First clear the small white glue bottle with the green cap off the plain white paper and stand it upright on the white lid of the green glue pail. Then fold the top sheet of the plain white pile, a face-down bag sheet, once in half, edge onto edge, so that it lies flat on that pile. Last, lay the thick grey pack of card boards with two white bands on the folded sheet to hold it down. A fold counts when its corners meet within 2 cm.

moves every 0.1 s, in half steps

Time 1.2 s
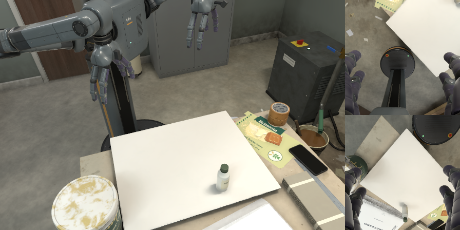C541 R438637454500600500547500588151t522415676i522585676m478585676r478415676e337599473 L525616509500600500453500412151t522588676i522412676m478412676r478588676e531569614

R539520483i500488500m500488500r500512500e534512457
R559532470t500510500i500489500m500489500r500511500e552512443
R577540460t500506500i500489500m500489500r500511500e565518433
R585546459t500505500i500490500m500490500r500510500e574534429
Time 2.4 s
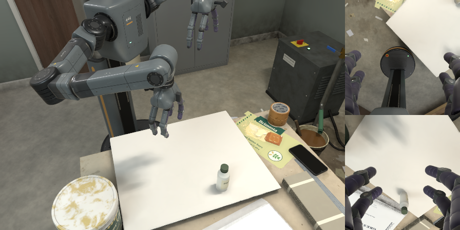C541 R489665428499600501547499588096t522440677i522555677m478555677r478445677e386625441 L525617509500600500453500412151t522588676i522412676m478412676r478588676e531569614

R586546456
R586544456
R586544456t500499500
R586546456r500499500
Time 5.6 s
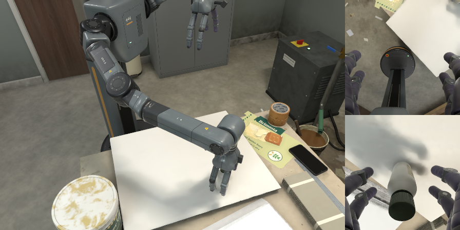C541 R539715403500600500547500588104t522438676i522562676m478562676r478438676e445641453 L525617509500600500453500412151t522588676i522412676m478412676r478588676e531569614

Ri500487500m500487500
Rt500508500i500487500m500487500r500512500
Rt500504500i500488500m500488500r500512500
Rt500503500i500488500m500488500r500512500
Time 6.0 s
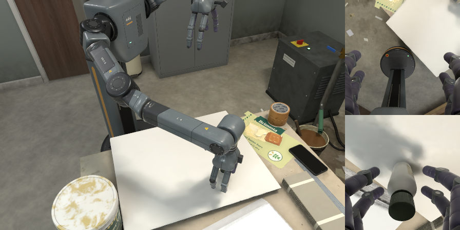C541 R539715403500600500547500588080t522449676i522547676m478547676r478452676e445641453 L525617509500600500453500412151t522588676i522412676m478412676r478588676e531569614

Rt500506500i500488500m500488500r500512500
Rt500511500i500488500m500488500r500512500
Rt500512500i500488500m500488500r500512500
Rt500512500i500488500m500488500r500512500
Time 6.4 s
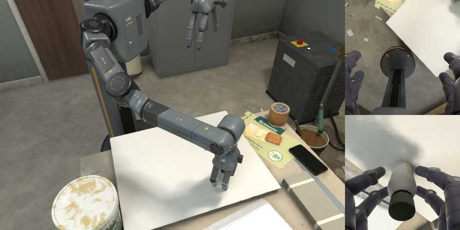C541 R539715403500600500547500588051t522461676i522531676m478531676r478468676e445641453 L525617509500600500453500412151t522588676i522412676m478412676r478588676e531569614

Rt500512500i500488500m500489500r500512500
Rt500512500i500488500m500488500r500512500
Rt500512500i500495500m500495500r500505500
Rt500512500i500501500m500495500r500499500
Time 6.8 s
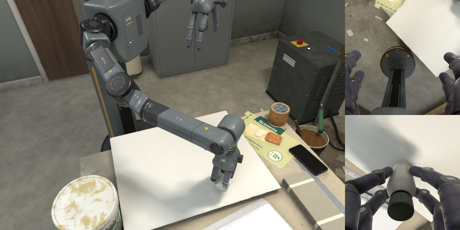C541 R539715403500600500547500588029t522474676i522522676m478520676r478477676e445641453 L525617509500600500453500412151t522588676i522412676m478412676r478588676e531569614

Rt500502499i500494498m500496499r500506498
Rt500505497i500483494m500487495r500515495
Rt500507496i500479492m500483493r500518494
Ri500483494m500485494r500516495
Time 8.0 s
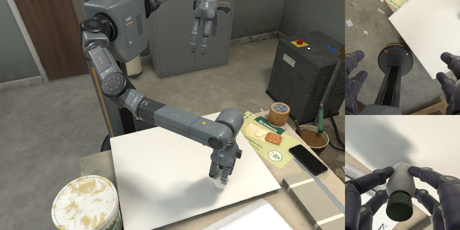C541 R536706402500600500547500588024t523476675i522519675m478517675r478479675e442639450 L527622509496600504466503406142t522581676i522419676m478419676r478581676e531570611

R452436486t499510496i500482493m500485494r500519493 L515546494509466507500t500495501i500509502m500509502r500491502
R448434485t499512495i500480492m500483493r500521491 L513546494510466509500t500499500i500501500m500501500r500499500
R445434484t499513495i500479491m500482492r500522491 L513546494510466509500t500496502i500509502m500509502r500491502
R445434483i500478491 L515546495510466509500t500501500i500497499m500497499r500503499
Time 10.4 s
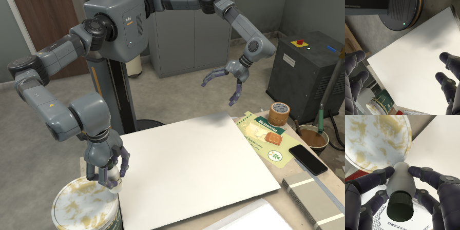C541 R441666373500600500547500588023t523477675i522519675m478517674r478480675e368615447 L545684501444583500580554474139t522579676i522420676m478420676r478580676e541609598

R418500477 L514546498508466509500
R420500476 L514548498510464509500
R428504479 L515546495509464507500
R437512481 L514546496509466507500
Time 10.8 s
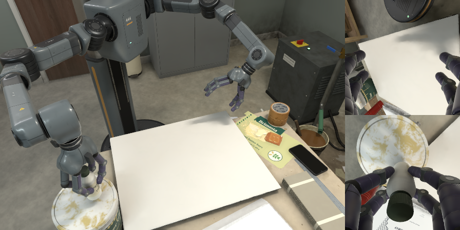C541 R427667369500600500547500588023t523477675i522519675m478517674r478480675e360610451 L548694500440580491580560497139t522579676i522420676m478420676r478580676e542616599

R451522486t499512496i501479492m501482493r501522491 L513542499509468507500
R467526490 L512538497508472508500
R483526496 L510532498505476507500
R493524499 L508526499504482505500
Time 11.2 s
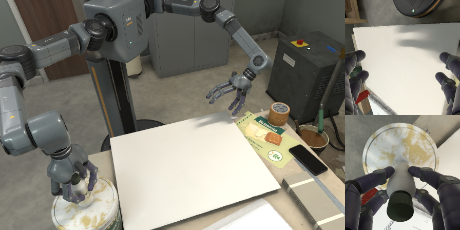C541 R419673366500600500547500588023t523477675i522519675m478517675r478480675e357608453 L550703499438577483574564520139t522579676i522420676m478420676r478580676e542622601

R498514501 L504514500503490501500
hold
hold
hold
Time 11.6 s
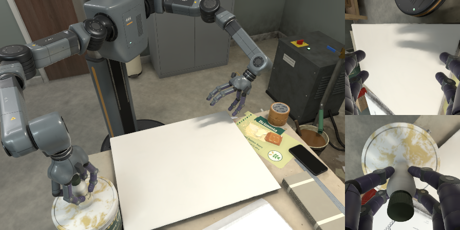C541 R418674366500600500547500588023t523477675i522519675m478517675r478480675e357608453 L550704499439577481573564522139t522579676i522420676m478420676r478580676e542623601

Rt499509497i501484495m501486495r501517494
Rt500503499i500494498m500495498r500506498
Rt500499500i500501500m500501500r500499500
Rt500498500i500502500m500502500r500498500
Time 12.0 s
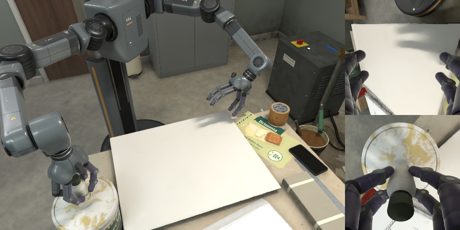C541 R418674366500600500547500588026t523476675i522521676m478518675r478478675e357608453 L551704499439577481573564522139t522579676i522420676m478420676r478580676e542623601

Rt500497500i500503500m500503500r500497500
Rt500496500i500504500m500504500r500496500
Rt499490500i500512500m500514500r500489500
Rt499492501m500514501r500489500
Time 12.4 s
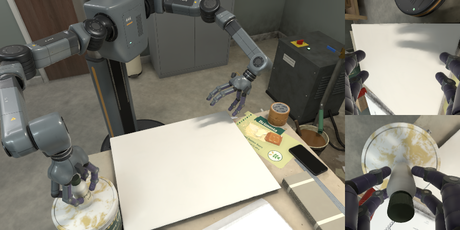C541 R418674366500600500547500588042t522468675i522529676m478527675r478471675e357608453 L551704499439577481573564522139t522579676i522420676m478420676r478580676e542623601

Rt499497501i500507501m500510501r500493501
Ri500502500
Rt500501500
Rr500501500
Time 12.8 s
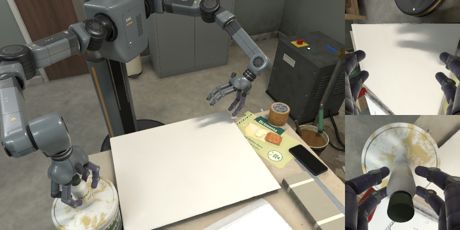C541 R418674366500600500547500588047t522467676i522533676m478533676r478466676e357608453 L551704499439577481573564522139t522579676i522420676m478420676r478580676e542623601

hold
hold
R500480500t500493500i500507500m500506500r500494500
R500458500
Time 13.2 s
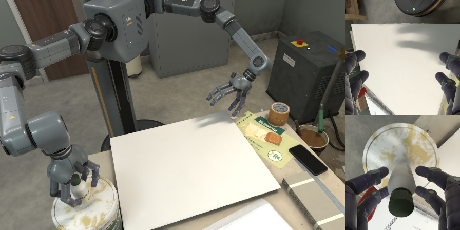C541 R418671366500600500547500588053t522463676i522536676m478536676r478464676e357608453 L551704499439577482573564522139t522579676i522420676m478420676r478580676e542623601

R501432502t500495500
R502412506
R504410520502504499500e500504500
R507422541503510497500m500501500
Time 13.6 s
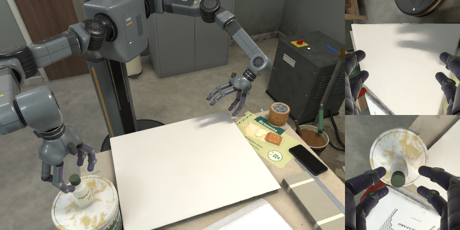C541 R419654369501600500549499587060t522461676i522539676m478539676r478461676e357607453 L551704499439577482573564522139t522579676i522420676m478420676r478580676e542623601

R512458569506516493500
R516492593508520492500
R517510606509522492500
R517518606510524489500t500504500i500496500m500496500r500505500e446480552
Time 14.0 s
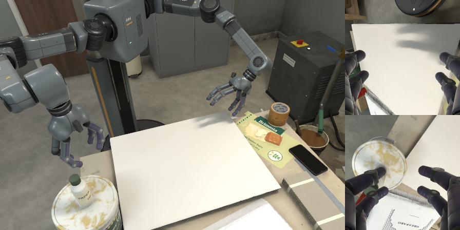C541 R423651389507600504562493578060t522461676i522540676m478539676r478461676e347602461 L550704499439577482573564522139t522579676i522420676m478420676r478580676e542623601

R517532599512526488500t500505500i500490500m500490500e447490553
R514546594512528488500t500505500i500495500m500495500r500506500e451492554
R510564583513530486500t500505500i500495500m500495500r500506500e457496551
R505580572513530486500t500505500i500497500m500497500
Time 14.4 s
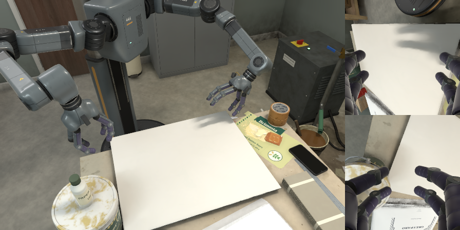C541 R426663409517598509576481562046t522467676i522532676m478532676r478468676e337600473 L551704499438577482573564522139t522579676i522420676m478420676r478580676e542623601

R503590558513530486500t500503499i500495499m500495499r500504499
R500598546512530486500t500508498i500488497m500488497r500511497
R498602540512530486500t500502499i500497499m500497499r500504499e477508532
R499604538510528487500t500506499i500493499m500493499r500509498e479514527
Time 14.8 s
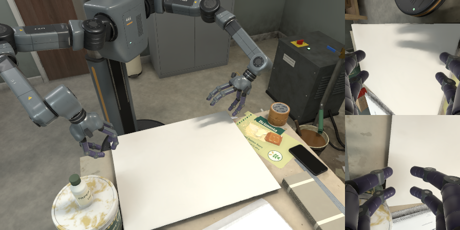C541 R426681418527596511585471545032t522473675i522524674m478524674r478476674e331599481 L551704499439577481573564522139t522579676i522420676m478420676r478580676e542623601

R497604529509524490500t500497501i500505502m500506502r500495501e487512514
R498606520507520491500i500505502m500505502e499512498
R500608511504514494500r500493502e508514483
R501608502503508497500e512524473
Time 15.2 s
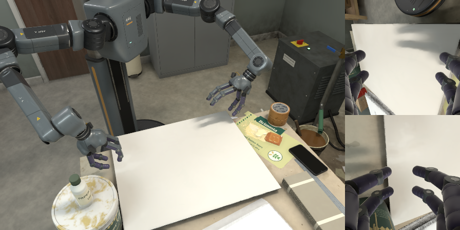C541 R426707422535593512588463529039t522471675i522529676m478529676r478471676e331602480 L550704499439577481573564522139t522579676i522420676m478420676r478580676e542623601

R501606497501504497500e518526466
R502600495499504498500e520524465
R498582496e520520470
R499560498e515516478
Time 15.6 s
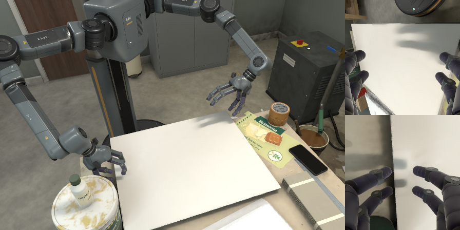C541 R427727421537592512588462527039t522471675i522529676m478529676r478470676e335608473 L550704499439577481574564522139t522579676i522420676m478420676r478580676e542622601

R498542501
R500528500
R500514500
R498510501
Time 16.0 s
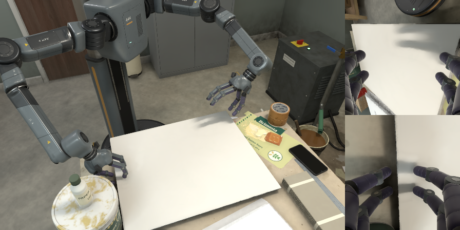C541 R427731421537592511588461527040t522471675i522530676m478530676r478470676e337610471 L550704499439577481573564522139t522579676i522420676m478420676r478580676e542622601

hold
hold
R496506502502500499500t500501500i500497499m500497499r500503499
R494504502503498497500t500505499i500492498m500492498r500509498
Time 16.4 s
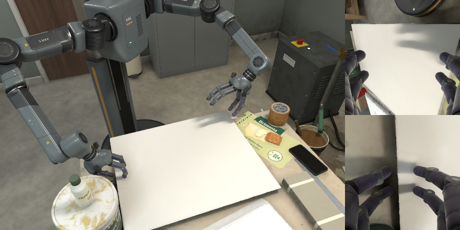C541 R427731421539591512587459527039t522471675i522530676m478530676r478472676e336610471 L551704499439577481573564522139t522579676i522420676m478420676r478580676e542623601

R493504503502494495500t500499500i500499500m500499500r500501500
R490504502501494493500t500503499i500494499m500494499r500505499
R490504502501494493500t500501501i500499501m500499501r500500501
R492502501503494492500t500503501i500496501m500497501r500503501
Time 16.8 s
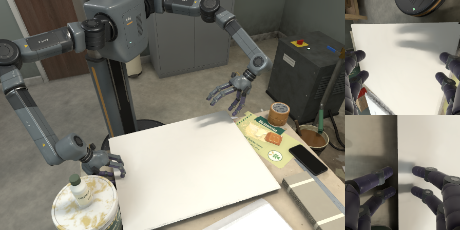C541 R425732422544589515583454530034t522474675i522527676m478526675r478476675e335612473 L550704499439577481573564522139t522579676i522420676m478420676r478580676e542623601

R492502501505494491500t500503501m500497501
R492502501505494491500t500504500i500495500m500496500r500504500
R492502501504494489500t500505500i500494499m500495500r500503500
R490502502505494487500t500502499i500494498m500496499r500504499
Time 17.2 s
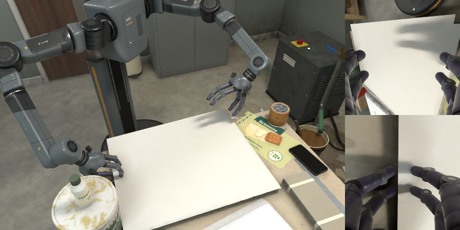C541 R424732422549585520579447532027t522478676i522524676m478524676r478479676e334615474 L551704499439577481573564522139t522579676i522420676m478420676r478580676e542623601

R489502500505496487500t500506498i500489496m500490497r500510497
R492502501506496484500t500504500i500495500m500495500r500504500
R492502501507494482500t500503501r500501501
R491502500509494481500t500502501i500498501m500498501r500499501
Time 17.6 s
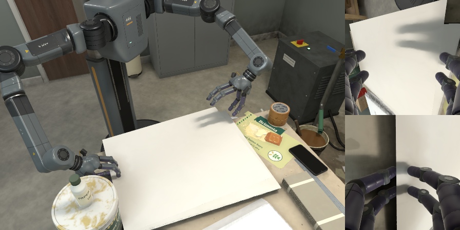C541 R422732422559576527569435532016t522483676i522518676m478518676r478484676e333619475 L551704499439577481573564522139t522579676i522420676m478420676r478580676e542623601

R489498496506496484500t500501500r500502500e499526503
R489492494504500489500t500504498i500493497m500492497r500508497e496518506
R490488498502500495500t500503500i500496500m500495500r500503500e496506506
R496486502t500501500i500498500m500498500r500501500
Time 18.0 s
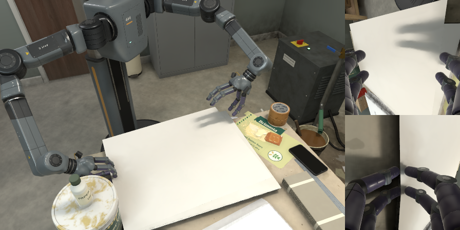C541 R420730422564571530564429530008t522487675i522513675m478513675r478488675e332623477 L550704499439577482573564522139t522579676i522420676m478420676r478580676e542622601

R500488500t500504499i500494498m500494498r500505498
R500490500t500503501i500497501m500497501r500503501
R500492500
R500494500t500502501i500499502m500498501r500501502
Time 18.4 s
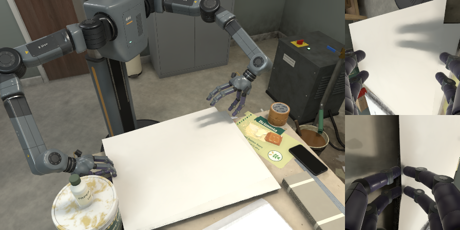C541 R420728422564571530564430530002t522489676i522511676m478511676r478490676e331622477 L550704499439577482573564522139t522579676i522420676m478420676r478580676e542622601

Rt500505500i500496500m500495500r500504500
Rt500505500i500495500m500494500r500505500
Rt500505500i500495500r500506500
Rt500506499i500493499m500492499r500507499
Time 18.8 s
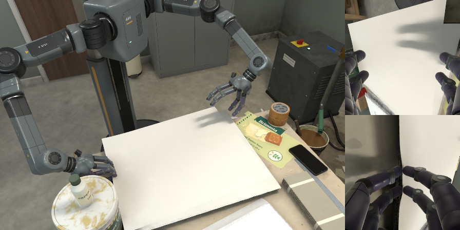C541 R420728422564571530564429530000t522492677i522510677m478510678r478491678e331622477 L551704499439577481573564522139t522579676i522420676m478420676r478580676e542622601

Rt500505498i500494497m500493497r500507497
R501498502t500510495i500486494m500485493r500514493
Rt500515493i500479490m500478489r500521489
R500496500t500517492i500477489m500476488r500524488 L500504500
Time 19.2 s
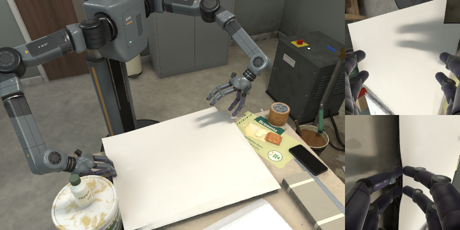C541 R420727422564571530564429530000t522492677i522510677m478509678r478491677e331622477 L550704499439577481573564522139t522579676i522420676m478420676r478580676e542622601

R502492499500502500500i500477489 L498510501
R507492501 L496514502
R510494502500504500500r500523489 L497516503
R513496501500506500500 L499516503
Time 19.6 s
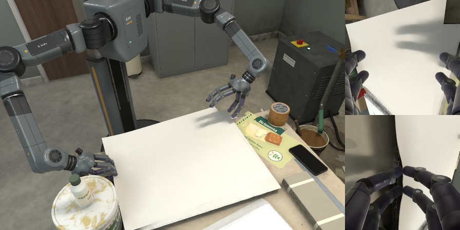C541 R422726422565571528565429529000t522492677i522510677m478509678r478492677e331621478 L550707499439577482573564522139t522579676i522420676m478420676r478580676e542624601

R516498502500506500500 L498516501
R517500504500506500500 L498516501
R516500502500506500500 L496516502
R513500501500506500500 L497514503
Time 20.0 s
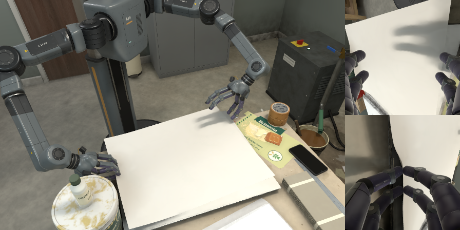C541 R425726422566571526566430526000t522492677i522510677m478510678r478492677e331621478 L549710500439577481573564522139t522579676i522420676m478420676r478580676e542625601

R512500502 L497514503
L498516501
R503500501 L500520500
L500520500
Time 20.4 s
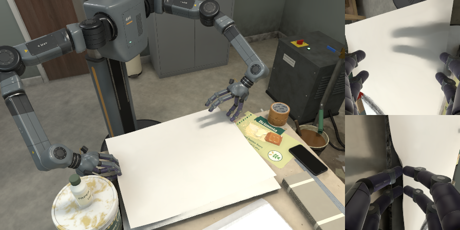C541 R426726422566571525566430525000t522492677i522510677m478510678r478492677e331620478 L549714500439577481573564522139t522579676i522420676m478420676r478580676e542627601

L500520500
R501502502 L500514500
hold
Lt500501500
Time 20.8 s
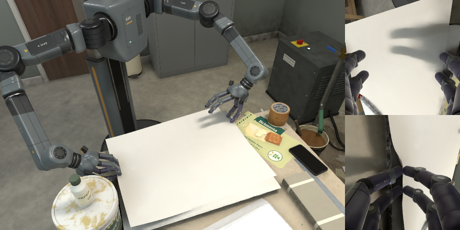C541 R426726423566571525566429526000t521493677i522510677m478509677r478491678e331621478 L549716500439577481574564522139t522579676i522420676m478420676r478579676e541629600

hold
R502500499500502500500
Lt500502500
R500500500 Lr500502500
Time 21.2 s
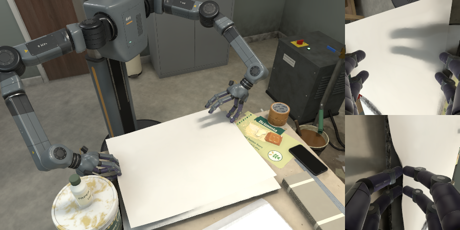C541 R426726422566571525566429525000t521493677i522510677m478509677r478492678e331621478 L549716500439577482574564522139t522578676i522420676m478420676r478578676e541629600

hold
Lr500502500
hold
Lt500502499r500502499
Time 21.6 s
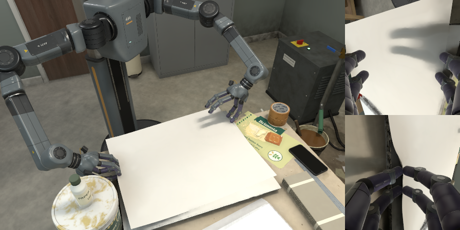C541 R426726422566571525566429525000t521493677i522510677m478508677r478491678e330621478 L549716500439577482574563522139t522579676i522420676m478420676r478579676e541628600

hold
Lt500503499
Lr500503499
hold
